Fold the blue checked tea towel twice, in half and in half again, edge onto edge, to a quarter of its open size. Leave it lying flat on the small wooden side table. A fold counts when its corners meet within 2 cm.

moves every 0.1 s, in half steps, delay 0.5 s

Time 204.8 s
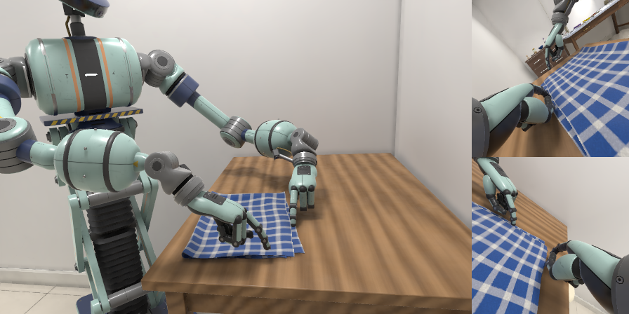C513 R495580396510599497597489476000t533578594i529610621m505540564r490538559e385519413 L537587443496598480520521596000t532422594i528390621m506460564r490463558e497545542

L497506503
R498498505
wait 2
R500498504 L498496501
R503498507 L497486499
R506498508 L499478487502498499500
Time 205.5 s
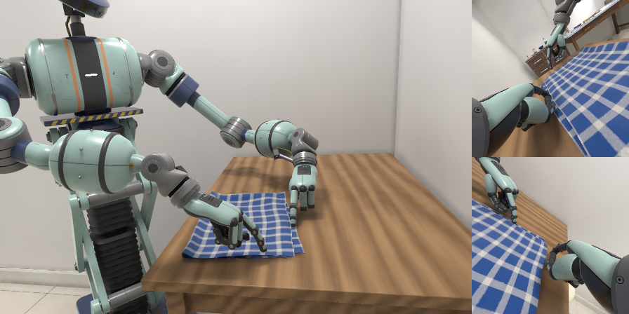C513 R493580395510599497597489476000t533578594i529610621m505540564r490538559e383519412 L537587443496598480519521596000t532422594i529390621m506460564r490463558e497546542

R507498510 L498472477i500499500
R507498510 L496474462i500496499
R504500509 L497480451
R504500509 L497488442
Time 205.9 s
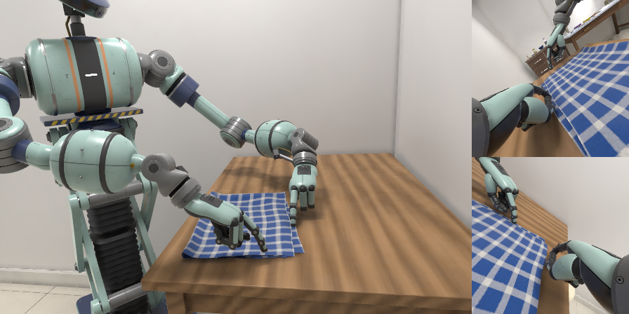C513 R494580395510599497597490477000t533578594i529610621m505540564r490538559e384519412 L537587443496598480519521596000t532422594i529391622m506460564r490463558e498545542

R504502509 L495492436
R502500508 L495500441
R500500509 L496506449
R499500507 L497512460
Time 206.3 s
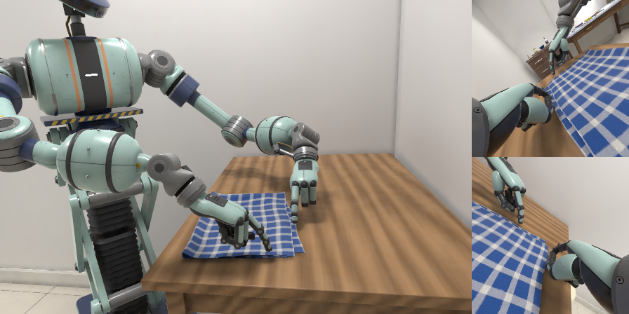C513 R496581396510599497597490476000t533578594i529610621m505540564r490538559e387519414 L537582437496598480519520596000t532422594i529393622m506460564r490463558e499544537

R497502508 L496516471
R496502506 L495516485
L497512495
L496506502
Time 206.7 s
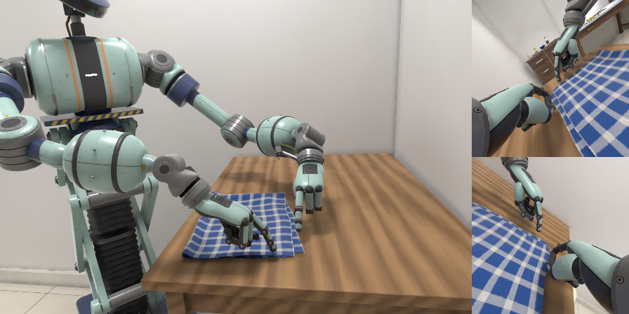C513 R498582397510599497597490477000t533578594i529610621m505540564r490538559e389519415 L537582424496598481519520596000t532422594i528391622m506460564r490463558e499541524

L497500503
hold
hold
L497498503
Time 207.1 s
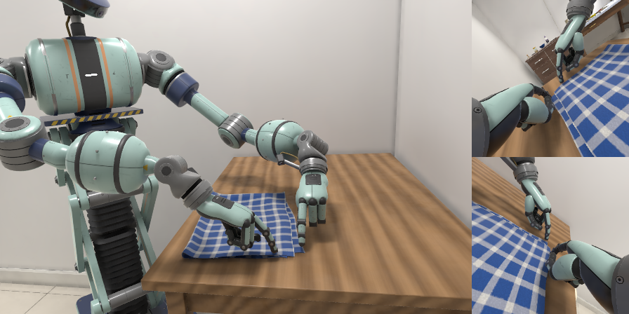C513 R499583397510599497597490477000t533578594i529610621m505540564r490538559e390519416 L537585416496598481519520596000t532422594i528391622m506460564r490463558e497539515

L495506504
L495512504
L495510504
hold
hold
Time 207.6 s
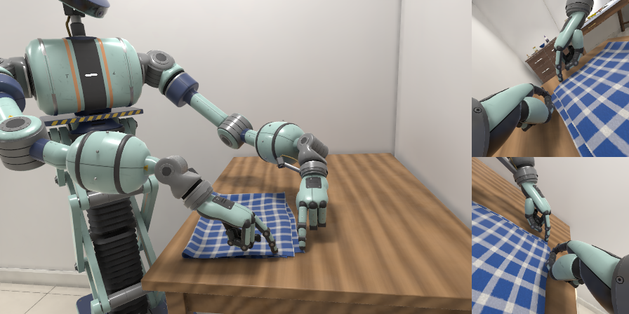C513 R499583397510599497597490477000t533578594i529610621m505540564r490538559e390519417 L537587416496598481519520596000t532422594i528391622m506460564r490463558e497539515

hold
Li501503501
hold
hold
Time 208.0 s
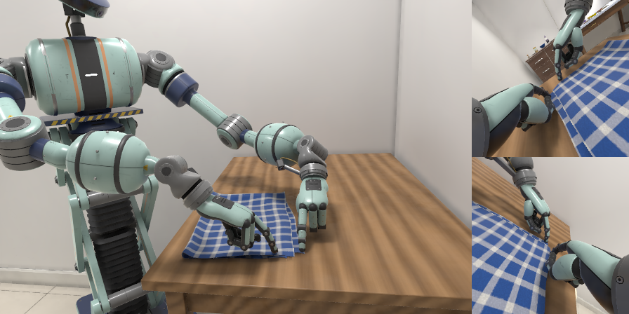C513 R499583397510599497597489477000t533578594i529610621m505540564r490538559e390519417 L537588416496598480519520596000t532422594i529389621m506460564r490463558e496540514

hold
Li500504501
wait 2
R494502507 Li500504502
R495510509 Li500505502
R495512509
R496508506
Li500505502
Ri500499501 L496504506
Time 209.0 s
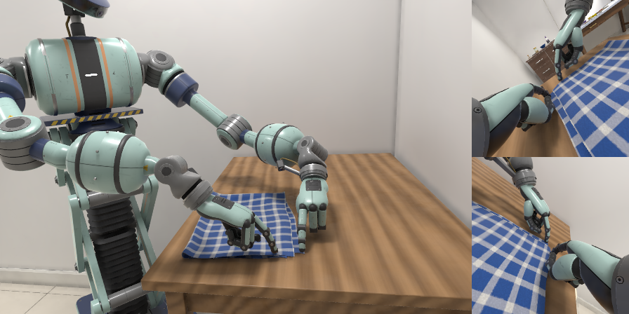C513 R499583397510599497597489477000t533578594i529610621m505540564r490538559e390519417 L537588416496598479519521596000t532422594i529389620m506460564r490463558e496540514

Li500506502
hold
Ri501498501
R495500504 L496506506
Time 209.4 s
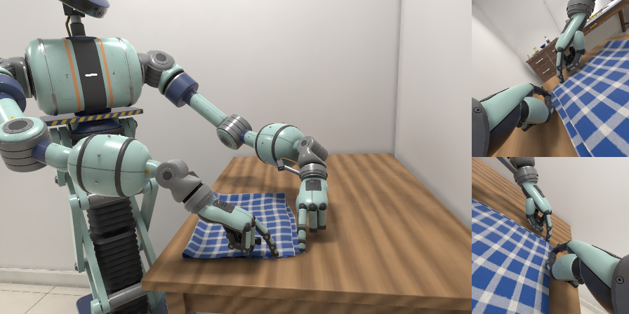C513 R499585398511599497597489476000t533578594i528611621m505540564r490538559e390520418 L537588416496598479518521596000t532422594i529389621m506460564r490463558e496540514

R498500505
R501500506i500498500
R503500505i500498500
R502500504
R500498504
R500498504 Li500506503
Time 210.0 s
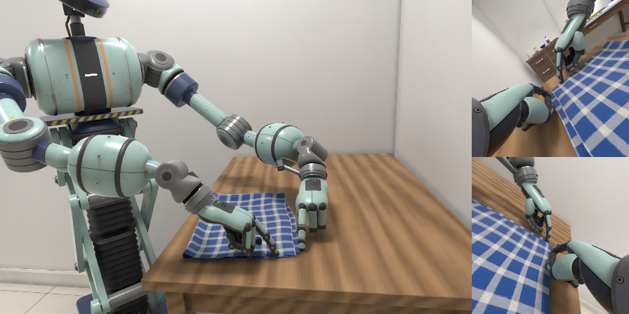C513 R500585397511599497597488477000t533578594i529610622m505540564r490538559e390520418 L537588416496598479518521596000t532422594i529390621m506460564r490463558e496540514

R498498505
hold
Ri500501500 Li501506502
Li501507502
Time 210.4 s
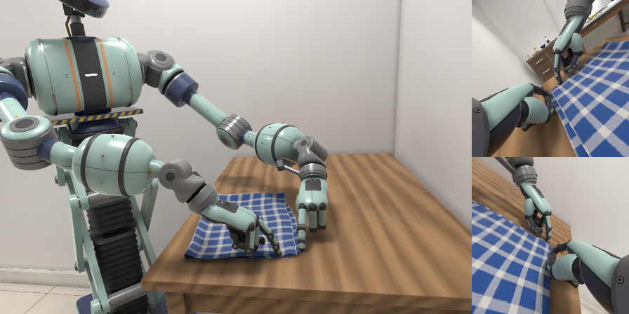C513 R501585397511599497597489477000t533578594i529609621m505540564r490538559e392520419 L537588416496598479518521596000t532422594i529390621m506460564r490463558e496540514

hold
Li500505501
R494498507i499500500
R496498506
R498498505
R497498503i500501500
R497498503
R497498503 Li500506502
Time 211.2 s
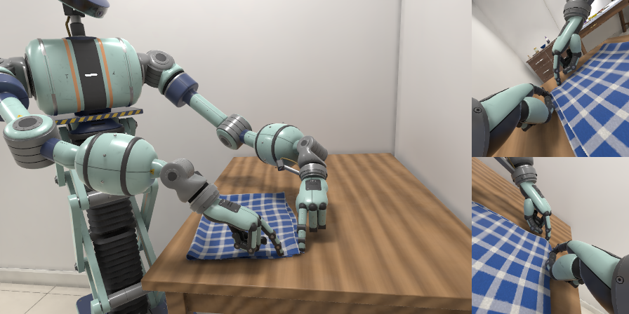C513 R502585397511599497597489477000t533578594i529610621m505540564r490538559e394520420 L537588416496598479518521596000t532422594i529390622m506460564r490463558e496540515

R495496504
R496496506
Ri500499500
hold
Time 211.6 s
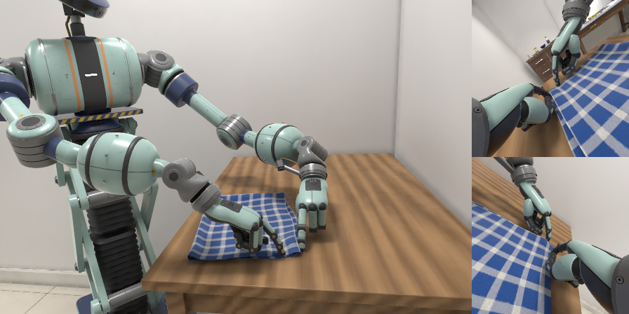C513 R503585397511599497597489477000t533578594i528610621m505540564r490538559e395519421 L537588416496598479518521596000t532422594i529390621m506460564r490463558e496540515

hold
Ri500499501 Li500507502
hold
hold
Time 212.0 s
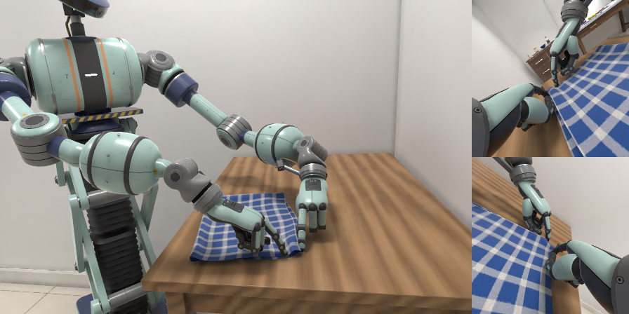C513 R504585397511599497597489477000t533578594i529611621m505540564r490538559e397519423 L537588416496598479518521596000t532422594i529390621m506460564r490463558e496540515

Li500507503
hold
Li500506503
Ri500499500 Li500506502
hold
Li500505501
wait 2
Li500506502
